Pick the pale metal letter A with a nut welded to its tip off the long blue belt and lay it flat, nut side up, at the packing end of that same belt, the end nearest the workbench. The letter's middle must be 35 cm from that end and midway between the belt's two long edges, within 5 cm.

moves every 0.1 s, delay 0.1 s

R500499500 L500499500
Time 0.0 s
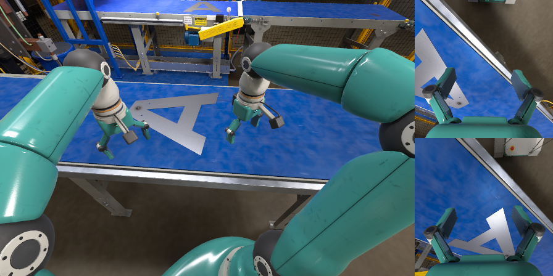C549 R528600344500600500421500439096e560530280 L445597330500600500421500438096e445549259 E461550

R500501500 L500501499
R501506499e500508500 L500506499e500508500
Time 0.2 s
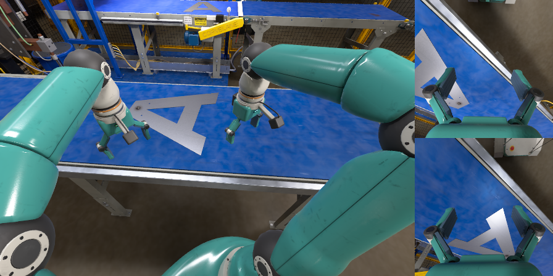C549 R528601344500600500421500439096e560530281 L445598330500600500421500438096e445549259 E461550

R501514499e500517499 L500514500e500517500
R500521500e500521500 L501521500e500521500
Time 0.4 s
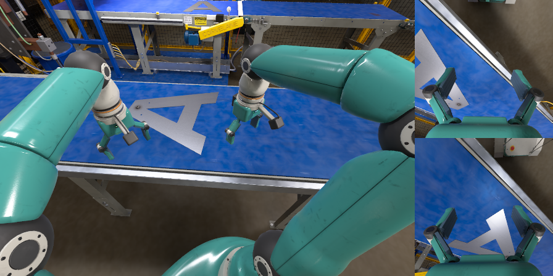C549 R528601344500600500421500439096e560529281 L445598330500600500421500438096e445548259 E461550

R500524500e500521501 L501523500e499520499
R500522499e500521500 L500522500e499520499
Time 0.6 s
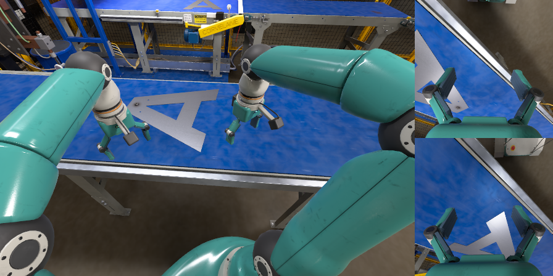C549 R528602344500600500421500439096e560529281 L445599330500600500421500438096e445548259 E461550

R500518499e500520500 L500519499e500520500
R500517500e500520500 L500518499e500520500
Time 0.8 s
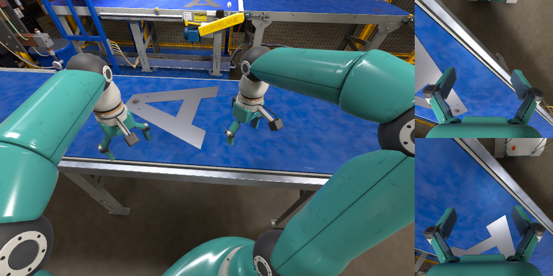C549 R528602344500600500421500439096e560530281 L445599330500600500421500438096e445549259 E461550

R501518500e500520500 L500517499e500520500
R501519500e500520500 L500518500e500520500
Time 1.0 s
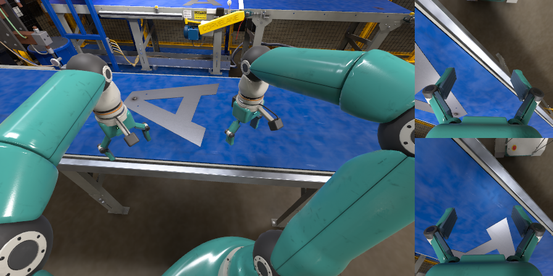C549 R528602344500600500421500439096e560530281 L445599330500600500421500438096e445549259 E461550

R500518500e500520500 L500517500e500520500
R500513499e500520499 L500513499e501520501
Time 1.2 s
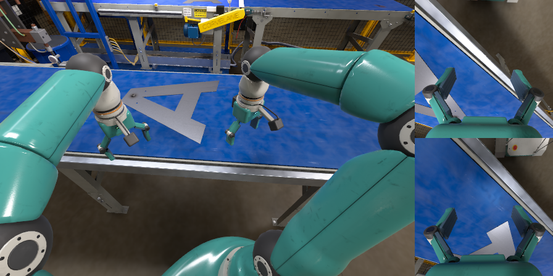C549 R528602344500600500421500439096e560529281 L444599330500600500421500438096e445548259 E461550

R500505499e501514499 L501506499e501514501
L501500500
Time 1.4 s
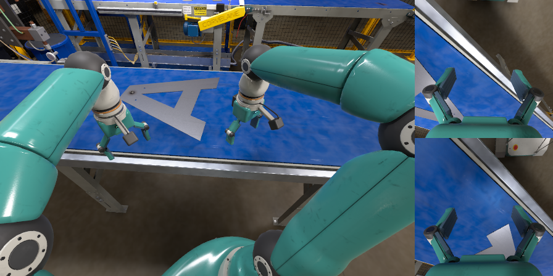C549 R528600344500600500421500439096e560530280 L445597330500600500421500438096e445549259 E461550

hold
hold
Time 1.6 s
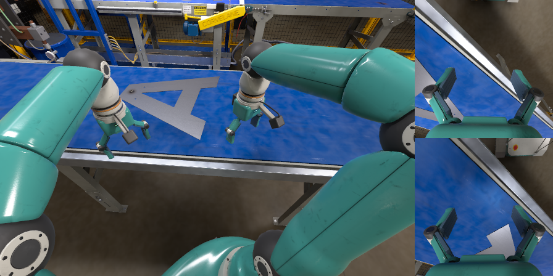C549 R528600344500600500421500439096e560530280 L445597330500600500421500438096e445549259 E461550

hold
R489501508501499501500 L493496488
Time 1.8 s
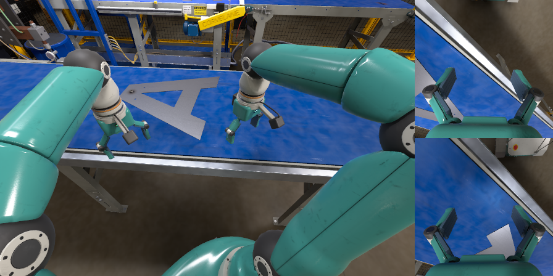C549 R528600344500600500421500439096e560530280 L445597330500600500421500438096e445549259 E461550

R476502516502497502500 L485492475
R465502522503496503500 L476487465
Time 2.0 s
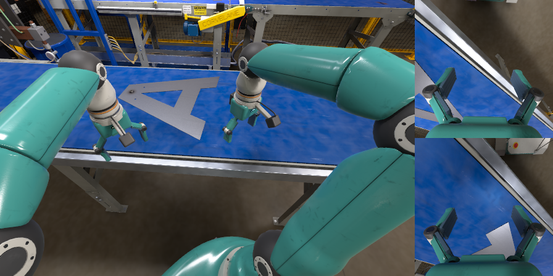C549 R523601347499600501422500437096e558531284 L441596325500600500421500438096e442545253 E461550

R460503526504495504500 L472485459
R457504528504495505500 L472485457
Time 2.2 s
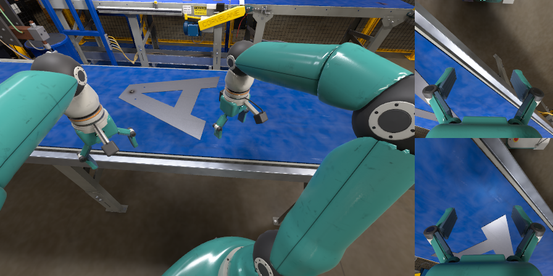C549 R514602353496600504425499434096e554532291 L435593316500600500421500438096e438540244 E461550

R456505530504495505500 L473486457
R456505530504495505500 L472486457
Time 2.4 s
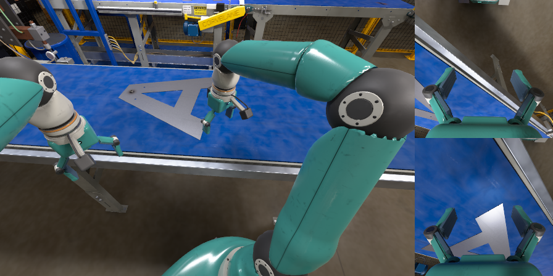C549 R505603360493600506427499431096e548534298 L429590307500600501421501438096e435536235 E461550

R457505529505495505500 L472486457
R458505529505495505500 L473485457
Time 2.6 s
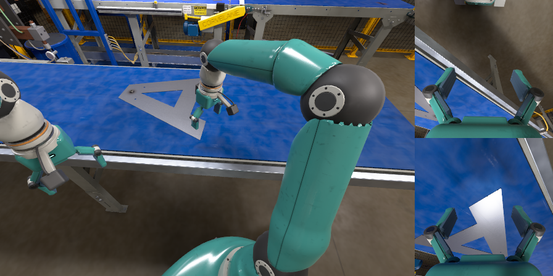C549 R493605368488599509431499428096e543536304 L421587295500600501421501438096e433533226 E461550

R458504530505495505500 L474485460
R456504530504495505500 L478488467
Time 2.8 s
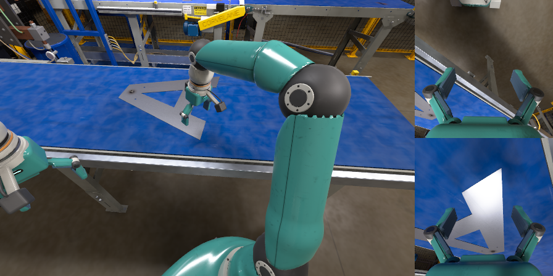C549 R484606375485598512434499425096e537540310 L415584287500600501421501438096e431532218 E461550

R455504530504495505500 L485492476
R456504529505495505500 L492495487
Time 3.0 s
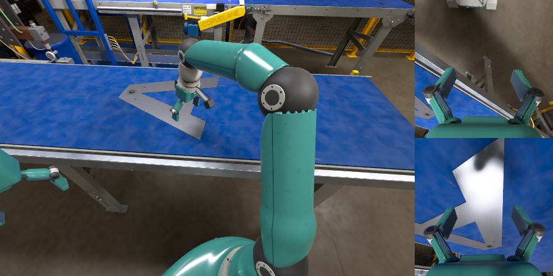C549 R474608382481597514437498423096e530544315 L412583283500600501421501438096e431531214 E461550

R458504528505495505500
R459504528504495505500
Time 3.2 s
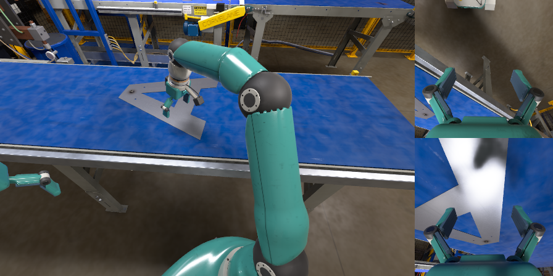C549 R467609387478596515439499421096e523550320 L412583282500600500421500438096e430531213 E461550

R461505528504495505500
R467504523504496504500
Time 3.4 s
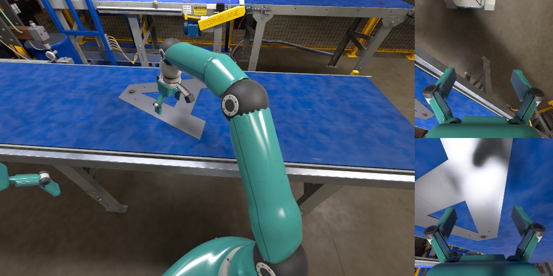C549 R457611394474595517443499418096e515557324 L412583282500600500421500438096e430531213 E461550

R475503516503497503500
R487500509
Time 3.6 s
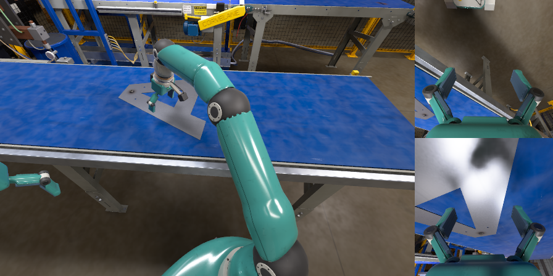C549 R453611397472594518444499417096e510564327 L412583282500600500421500438096e430531213 E461550

hold
R500497500501500501500
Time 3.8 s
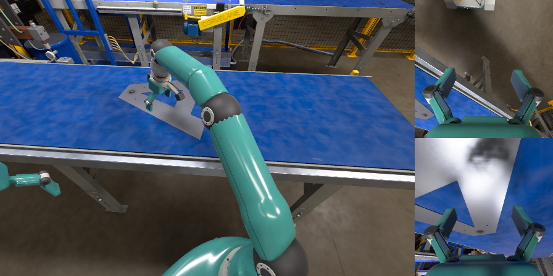C549 R452611397472594518444499417096e508565328 L412583282500600500421500438096e430531213 E461550

hold
hold
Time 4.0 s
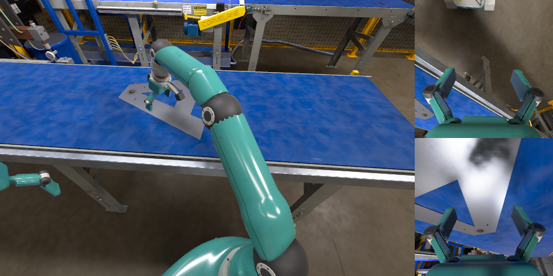C549 R451611397471594519444500417096e509565328 L412583282500600500421500438096e430531213 E461550

hold
hold
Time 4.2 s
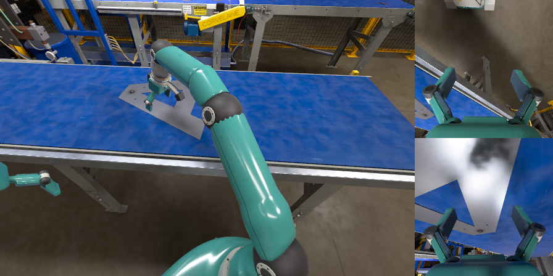C549 R451611397471594519444500417096e509565328 L412583282500600500421500438096e430531213 E461550

R501497500 L501497499
R501496500
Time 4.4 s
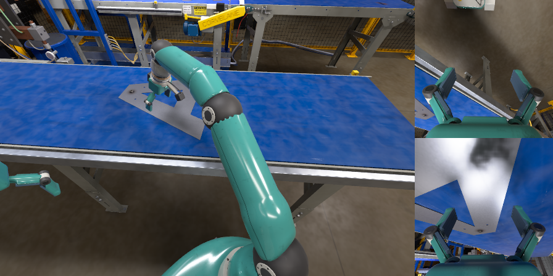C549 R452611398471594519444500417096e509565328 L412583282500600500421500438096e430531213 E461550

R501497499
L500498499
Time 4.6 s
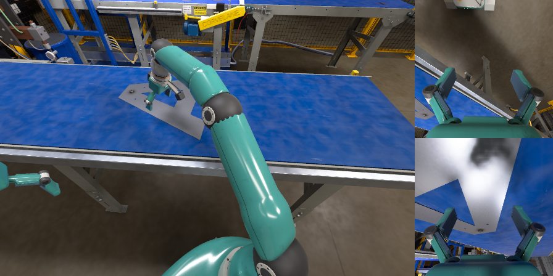C549 R452611398471594519444500417096e509564328 L412583282500600500421500438096e430531213 E461550

hold
hold
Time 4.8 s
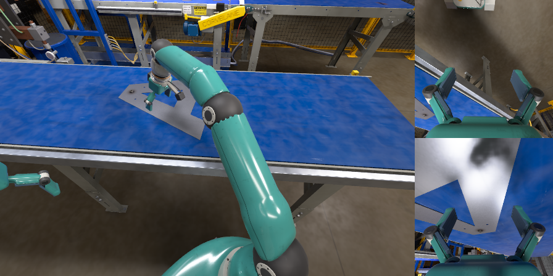C549 R452611397471594519444500417096e509564328 L412583282500600500421500438096e430531213 E461550

E493499
E471494
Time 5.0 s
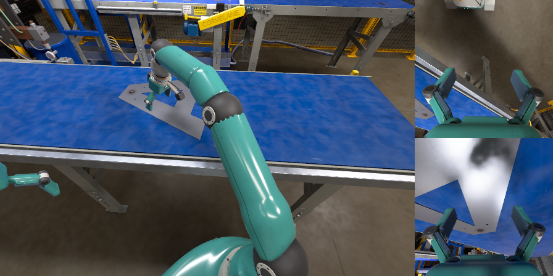C549 R451611397471594519445500417096e508564328 L412583282500600500422500438096e430531213 E461550

E443488
E422483
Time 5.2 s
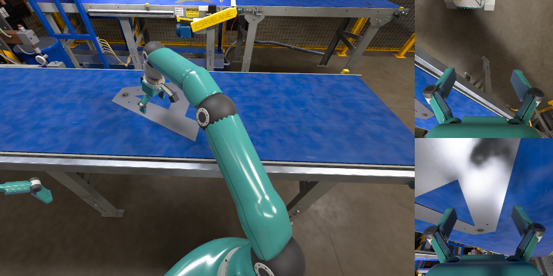C548 R428611388469594514457500410096e495565328 L405583269500600500431500428096e434532203 E453548

E420483
E441487
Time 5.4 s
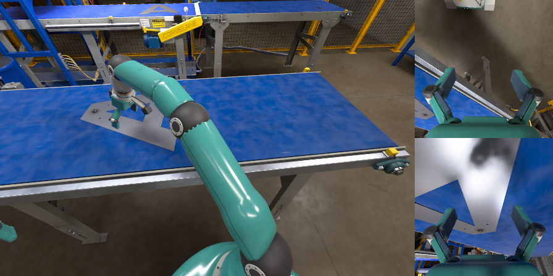C545 R401612373467594509474500403096e478566325 L400584251500600500445500416096e440533191 E442546

hold
hold
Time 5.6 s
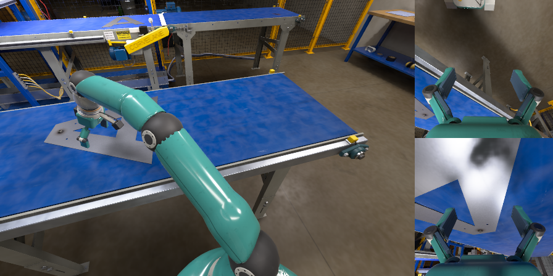C544 R392612366466594506480500402096e472566323 L399584244500600500451500413096e443533187 E438545

hold
hold
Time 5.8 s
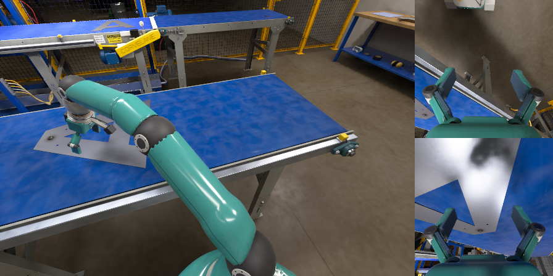C544 R391612365466594506481500402096e471566323 L399584243500600500451500413096e443533187 E438545

hold
hold
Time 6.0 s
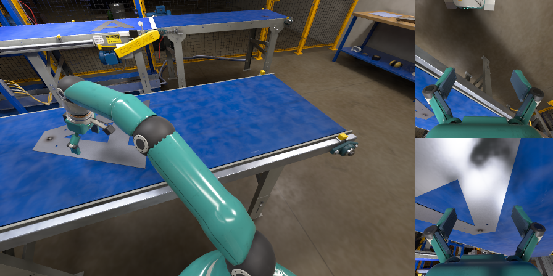C544 R391612365466594506481500402096e471566323 L399584243500600500451500413096e443533187 E438545

R500506499
R500514499
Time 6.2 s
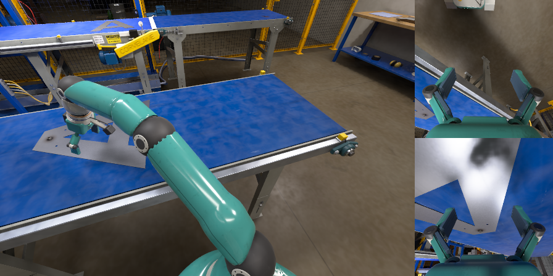C544 R391614365466594506481500402096e471566323 L399584243500600500451500413096e443533187 E438545

R501516499 L501498500
R501513499
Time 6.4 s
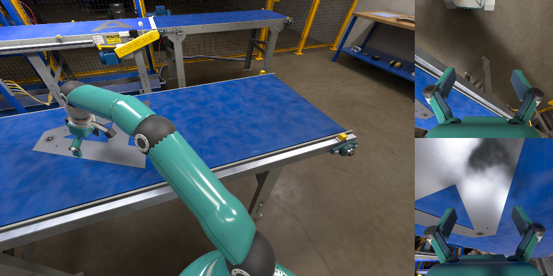C544 R391619364466594506481500402096e472566323 L399584243500600500451500413096e443533187 E438545

R500509499
R500507500
